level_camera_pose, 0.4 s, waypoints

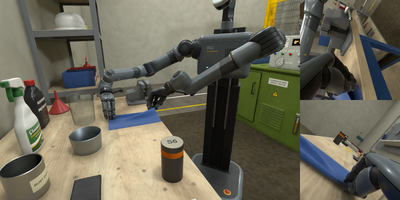R -204 333 753, 12 88 -46, 23 -47 -85, 0, tips 16 37 124, 24 49 124, 6 49 125, -13 47 121. L 2 331 818, -46 85 -26, 59 7 -80, 0, tips 16 -41 124, 24 -51 125, 6 -48 125, -13 -48 121. Camera 355, -1 32 95, 100 4 0
R449583438512588454523453415000t500500500i500500500m500500500r500500500 L501583455454585474559507420000t500500500i500500500m500500500r500500500

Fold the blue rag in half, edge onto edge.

R449584438512588455523453415000t506537482i498480490m500489494 L500584456449571451557485419000t506464481i498522490m500511494
